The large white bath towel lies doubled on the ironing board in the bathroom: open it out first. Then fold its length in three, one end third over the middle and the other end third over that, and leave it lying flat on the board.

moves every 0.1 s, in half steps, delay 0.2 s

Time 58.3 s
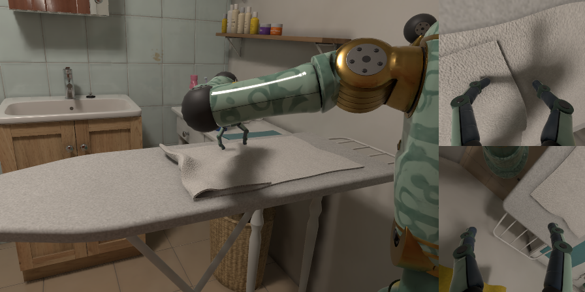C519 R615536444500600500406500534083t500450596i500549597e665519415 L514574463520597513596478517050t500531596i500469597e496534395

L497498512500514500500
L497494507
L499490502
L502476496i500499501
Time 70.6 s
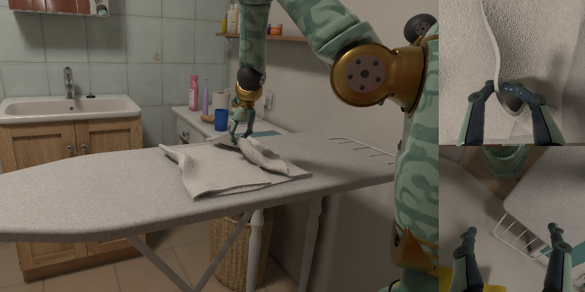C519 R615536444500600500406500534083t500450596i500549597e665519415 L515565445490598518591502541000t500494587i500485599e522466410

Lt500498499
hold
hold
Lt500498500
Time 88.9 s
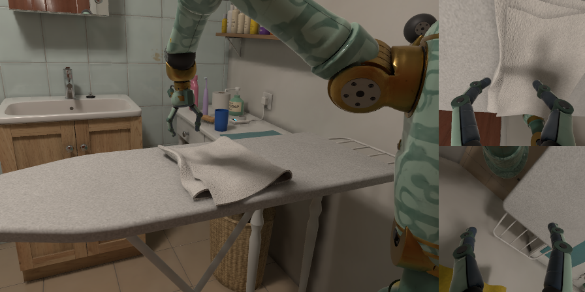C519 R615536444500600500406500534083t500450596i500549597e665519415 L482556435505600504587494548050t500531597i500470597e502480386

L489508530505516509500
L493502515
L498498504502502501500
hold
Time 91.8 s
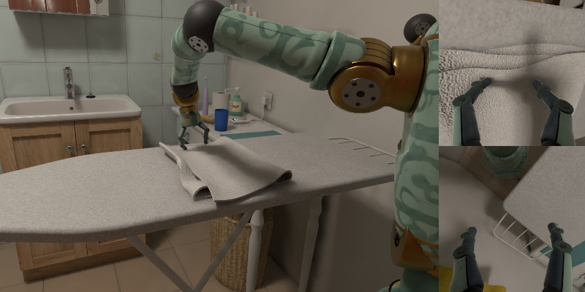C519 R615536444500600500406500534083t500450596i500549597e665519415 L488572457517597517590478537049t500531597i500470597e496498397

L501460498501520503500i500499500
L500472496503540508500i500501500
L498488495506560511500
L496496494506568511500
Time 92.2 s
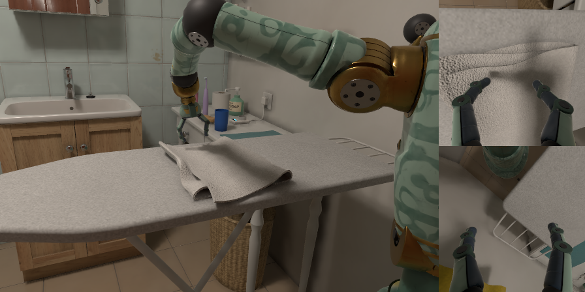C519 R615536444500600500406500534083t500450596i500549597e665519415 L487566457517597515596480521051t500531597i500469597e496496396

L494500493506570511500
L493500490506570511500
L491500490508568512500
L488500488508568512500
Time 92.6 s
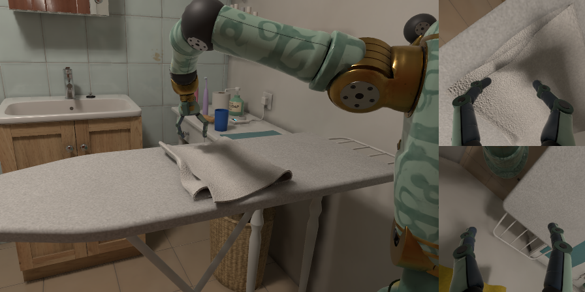C519 R615536444500600500406500534083t500450596i500549597e665519415 L486566456515598511594489469050t500531597i500470597e495498395

L486500487506568511500
L488500488504558511500
L491500491503544508500
L494500493503524503500
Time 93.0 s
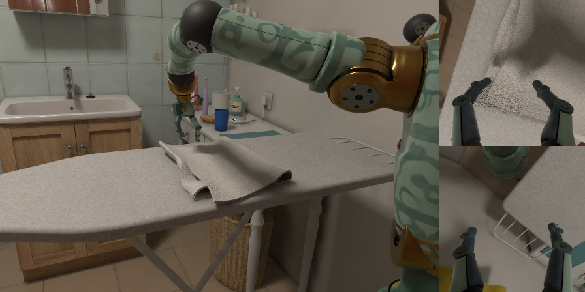C519 R615536444500600500406500534083t500450596i500549597e665519415 L483567454512599509569499427050t500531597i500470597e495499394

hold
hold
hold
L506518501498500495500
L509536504498500490500
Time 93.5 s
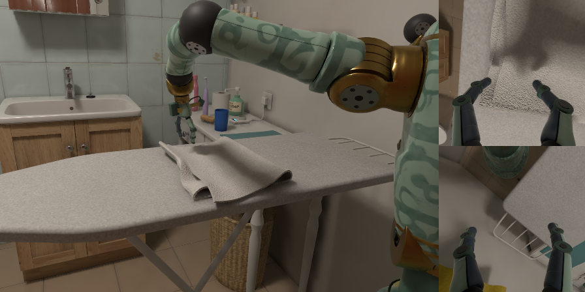C519 R615536444500600500406500534083t500450596i500549597e665519415 L482567453511599509561500421050t500531597i500470597e495499394

L505534502499500493500
L503524497
L502510496
hold
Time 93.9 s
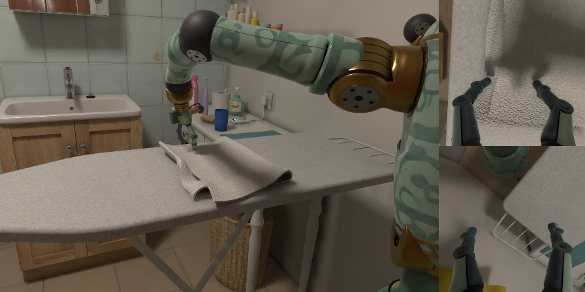C519 R615536444500600500406500534083t500450596i500549597e665519415 L483573454516598507561496421050t500531597i500470597e495503397

hold
L502500496
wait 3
Li500513500
Li500526499
Li500536487
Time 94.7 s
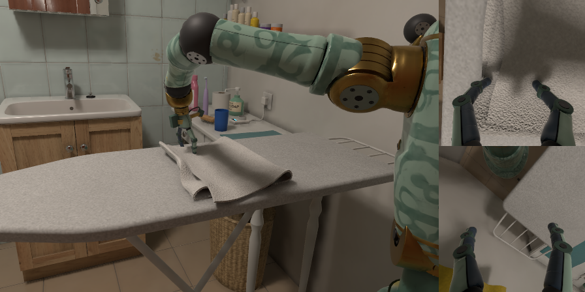C519 R615536444500600500406500534083t500450596i500549597e665519415 L483575454516598508561496421049t500530596i500470597e495503397

Li500531483
hold
hold
hold
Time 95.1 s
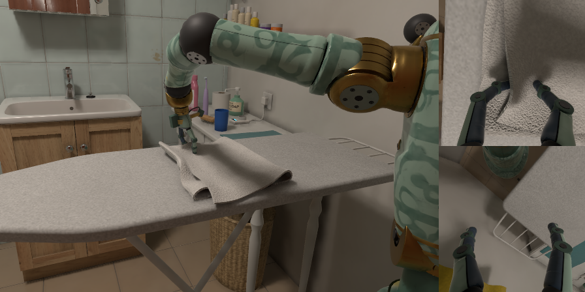C519 R615536444500600500406500534083t500450596i500549597e665519415 L483575454516598507561496421015t500531596i500505586e495503397

hold
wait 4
Lt500487500
Lt500474500
hold
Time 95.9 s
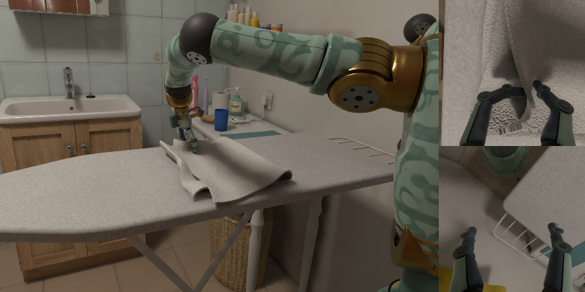C519 R615536444500600500406500534083t500450596i500549597e665519415 L483575454516598507561496421010t500531597i500510581e495503397

hold
hold
hold
Lt500490497
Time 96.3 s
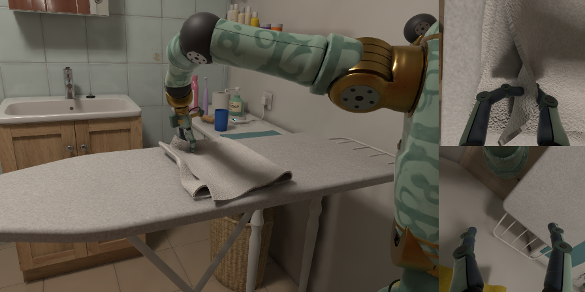C519 R615536444500600500406500534083t500450596i500549597e665519415 L483574454516598507561496421000t500516599i500508582e495503397

L500502500
hold
hold
L499494502
L498490505
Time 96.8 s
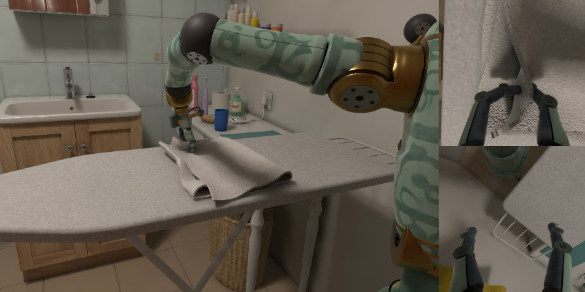C519 R615536444500600500406500534083t500450596i500549597e665519415 L483574454516598507561496421000t500516599i500506584e495503397

L495490511497500497500
L493492515494500495500
L492496518492500494500
L493496516492500494500
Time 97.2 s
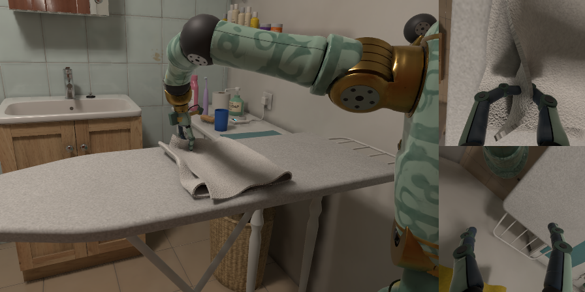C519 R615536444500600500406500534083t500450596i500549597e665519415 L482573456518598505561493421000t500514599i500506584e495506400

L494496513495500496500
L496498509497500497500
L498498504
hold
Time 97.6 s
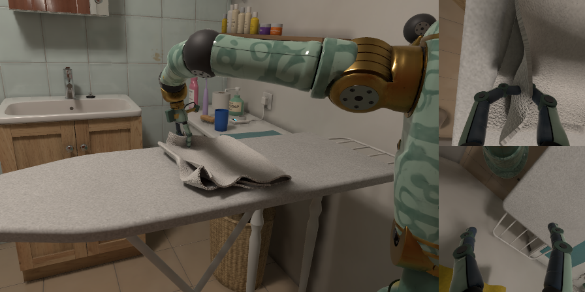C519 R615536444500600500406500534083t500450596i500549597e665519415 L481573460521598501560487421000t500514599i500506583e496510404

hold
hold
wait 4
L504498491
L507498485
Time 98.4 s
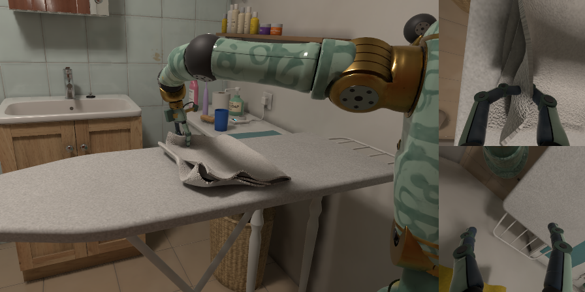C519 R615536444500600500406500534083t500450596i500549597e665519415 L480573460522598500560486421000t500514599i500506583e496512405

L507498484
L509500484
L509500484
L507500485
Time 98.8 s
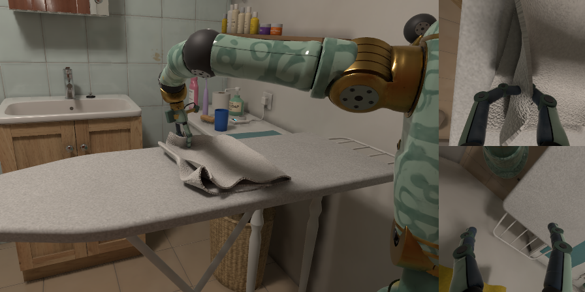C519 R615536444500600500406500534083t500450596i500549597e665519415 L481573458522598500560486421000t500514599i500505583e496509403

hold
hold
hold
hold
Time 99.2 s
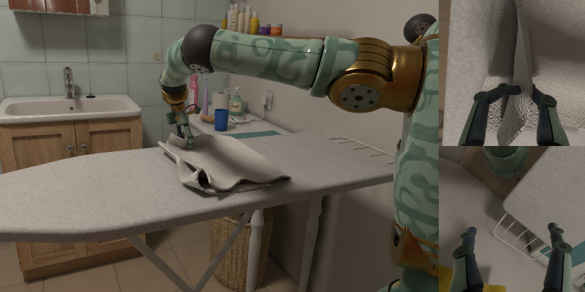C519 R615536444500600500406500534083t500450596i500549597e665519415 L482573456522598500560486421000t500514599i500505583e495508402

hold
Lt500508497i500468514
Lt500520496i500452512
Lt500523496i500445507
Lt500512499i500478501
L500494500t500502500i500501499
L499492502t500497501i500511500
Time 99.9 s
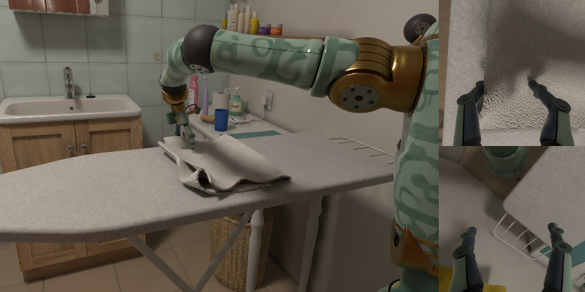C519 R615536444500600500406500534083t500450596i500549597e665519415 L482573456522598500560486421061t500533595i500461597e495508402

L498484504i500508500
L498472505
L498456505500500500500
L498446499
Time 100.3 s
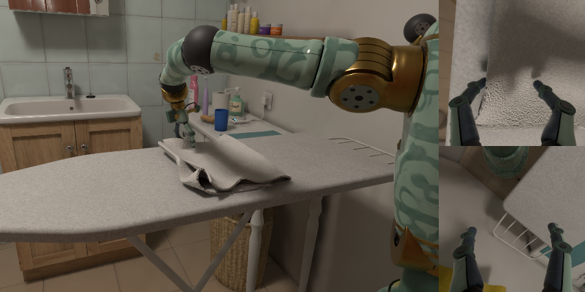C519 R615536444500600500406500534083t500450596i500549597e665519415 L481571458522598500560486421052t500531596i500468596e496508402

L491450481499496502500
L480458461498492504500
L469454442499488506500
L459448429499484508500
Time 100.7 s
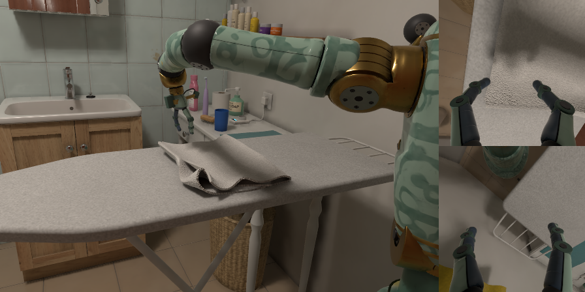C519 R615536444500600500406500534083t500450596i500549597e665519415 L479561456521598500562486423051t500531596i500469596e495503398

L456450421499484508500
L455456419499484506500
L454464416499482508500
L452468415499482508500
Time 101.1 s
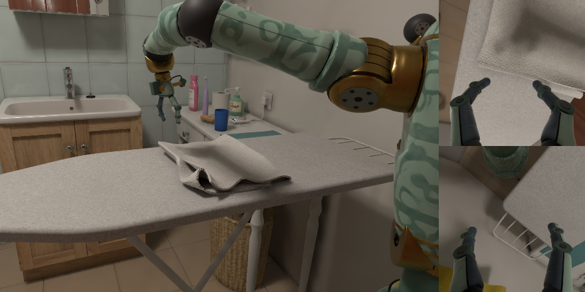C519 R615536444500600500406500534083t500450596i500549597e665519415 L470551441516599501571489430051t500531596i500469596e495493385

L451472414499482508500
L451474414498482510500
L451476413498482510500
L451480413499482508500
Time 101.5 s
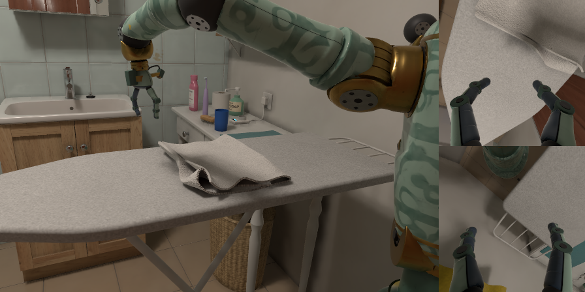C519 R615536444500600500406500534083t500450596i500549597e665519415 L459544422510600502580493441051t500531596i500469596e497488374

L449484412499482508500
L451488414499482508500e502502481
L461492430497486507500
L474494451498490505500
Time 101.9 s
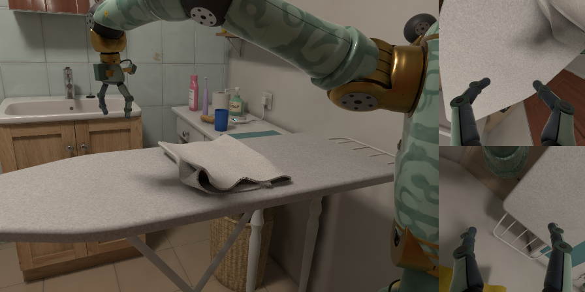C519 R615536444500600500406500534083t500450596i500549597e665519415 L448541403503600501588498453051t500531596i500469596e499488367

L488498473
L496498489
hold
hold
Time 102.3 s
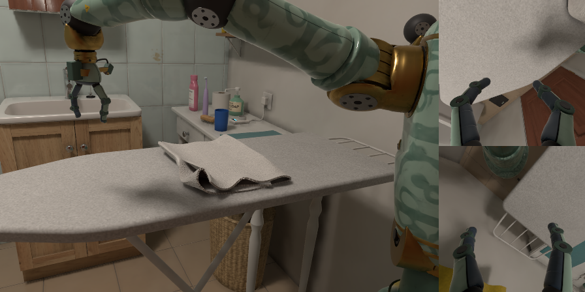C519 R615536444500600500406500534083t500450596i500549597e665519415 L443540395500600500591500458051t500531596i500469596e499489366

L524504506496506498500t500497500i500506500
L549510513492510494500
L570516520486514492500t500497500
L583524526484520491500t500497500i500505500
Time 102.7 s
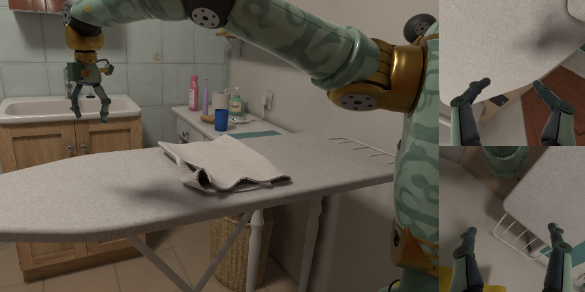C519 R615536444500600500406500534083t500450596i500549597e665519415 L446541396501600498590498456047t500530596i500471596e500486365

L587528526483522488500t500495500i500505500
L586532523483520488500t500495500i500505500
L585536520485516489500t500495500i500505500
L583538520488514492500t500495500i500504500
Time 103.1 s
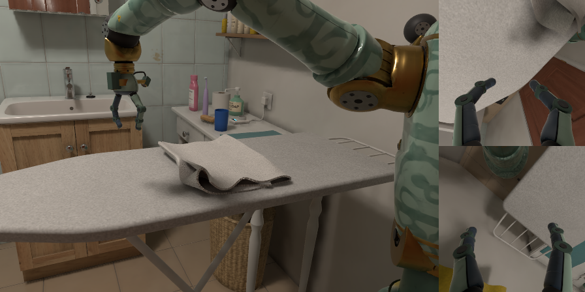C519 R615536444500600500406500534083t500450596i500549597e665519415 L463547402507599485582485444037t500525596i500477596e502482366

L581542519494510495500t500496500i500505500e501492522
L578544517t500496500i500504500
L562538512t500496500i500504500
L543528506t500496500i500504500
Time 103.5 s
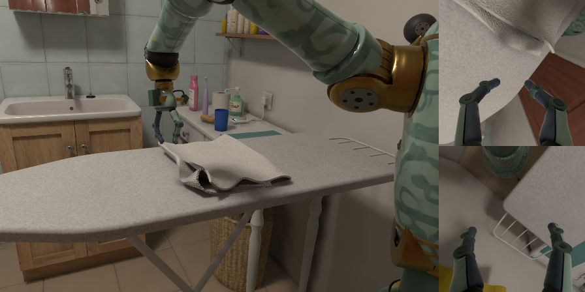C519 R615536444500600500406500534083t500450596i500549597e665519415 L481556406511597477575477439026t500520596i500482596e502480370

L523516502t500496500i500504500
Lt500496500i500504500
Lt500496500i500504500
Lt500496500i500504500
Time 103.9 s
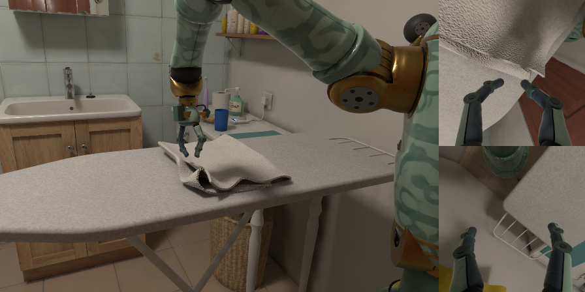C519 R615536444500600500406500534083t500450596i500549597e665519415 L489561408511597477575477439017t500515596i500487596e502480371

Lt500496500i500504500
Lt500496500i500504500
Lt500496498i500507497
Lt500483491i500524485
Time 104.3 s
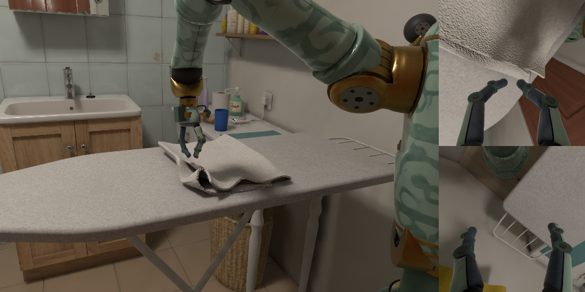C519 R615536444500600500406500534083t500450596i500549597e665519415 L489561408511597477575477439008t500510596i500491596e502480371

Lt500495498i500508497
L502508495t500487493i500518488
L506520492t500503501i500497502
L507526490t500501500i500500501
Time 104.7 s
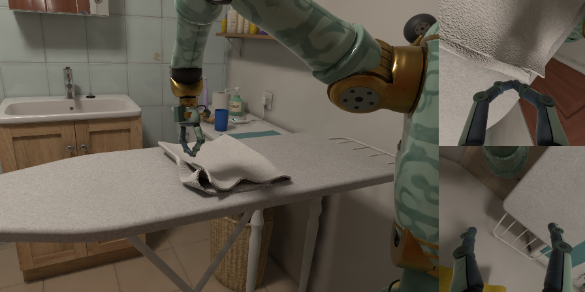C519 R615536444500600500406500534083t500450596i500549597e665519415 L489562408511597477576477439000t500505594i500498594e502480371

L505526489t500503501i500497502
L505524485t500496499i500505498
L504524480t500488494i500516490
L504522480t500483490i500522483
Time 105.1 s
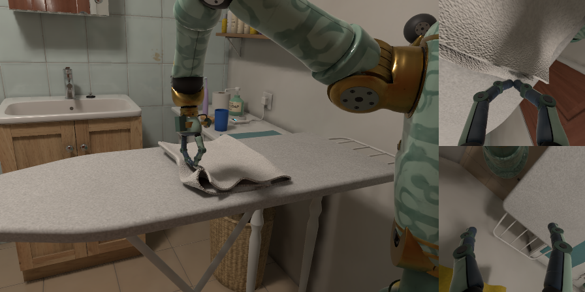C519 R615536444500600500406500534083t500450596i500549597e665519415 L490567406511597477576477439000t500507595i500497595e501482372

L505520478t500502501i500495502
L505516478t500503502
L504510482
L502504490t500501501
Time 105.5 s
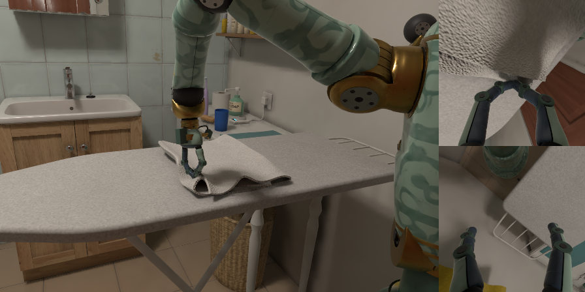C519 R615536444500600500406500534083t500450596i500549597e665519415 L491573402511597477576477439000t500505595i500497595e500483372

L502500495
hold
hold
hold
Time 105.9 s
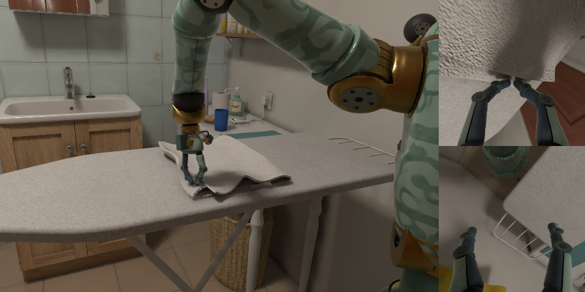C519 R615536444500600500406500534083t500450596i500549597e665519415 L491574401511597477575477439002t500507596i500494596e500483372

hold
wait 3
L502498495t500504500i500496500
L503496493t500516500i500484500
L501486492t500527500i500473500
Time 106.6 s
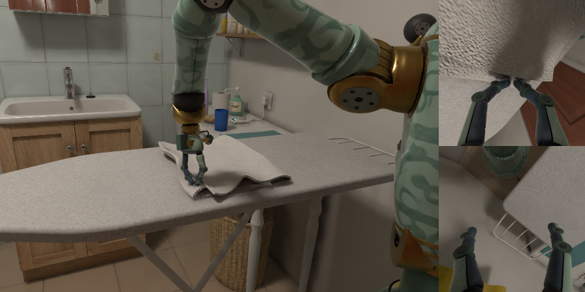C519 R615536444500600500406500534083t500450596i500549597e665519415 L491574400511597477575477439003t500507596i500493596e500483372

L499474493t500533500i500464500
L490458493t500526500i500469500
L476444494t500517499
L454444490505496502500t500508499
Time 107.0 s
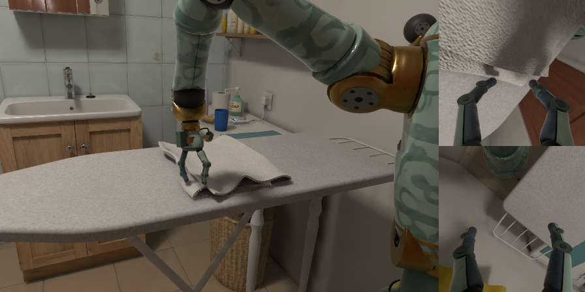C519 R615536444500600500406500534083t500450596i500549597e665519415 L491570399511597477576477439062t500537597i500464598e502480369

L434450486510492507500
L420452482512490508500
L417450480514490508500
L417450480514490508500
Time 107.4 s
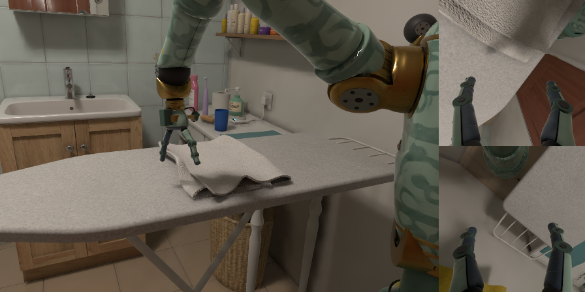C519 R615536444500600500406500534083t500450596i500549597e665519415 L479558397509598482578482441083t500549596i500450597e505479362

L417450480514490508500
L414450481514490508500
L419452481512490508500
L435462484510492507500
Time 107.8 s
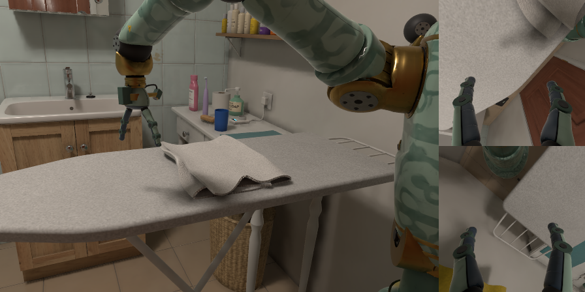C519 R615536444500600500406500534083t500450596i500549597e665519415 L460547394504600493584493446083t500549596i500450597e504482359

L455472489508494506500
L477484492
hold
L501498498
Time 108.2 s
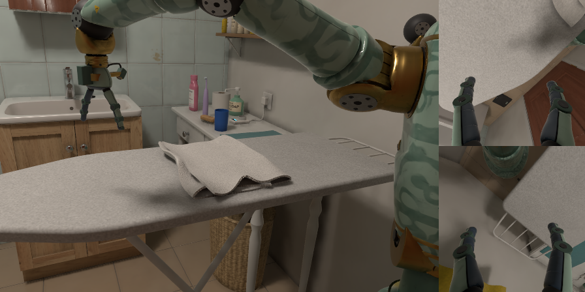C519 R615536444500600500406500534083t500450596i500549597e665519415 L447540391500600500587500450083t500549596i500450597e502485361

hold
hold
hold
hold
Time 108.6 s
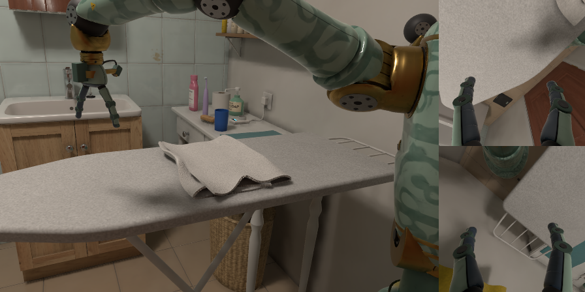C519 R615536444500600500406500534083t500450596i500549597e665519415 L447540391500600500587500450083t500549596i500450597e502485361

hold
hold
hold
hold
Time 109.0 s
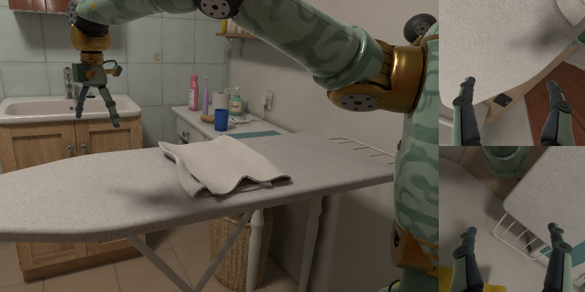C519 R615536444500600500406500534083t500450596i500549597e665519415 L447540391500600500587500450083t500549596i500450597e502485361

done
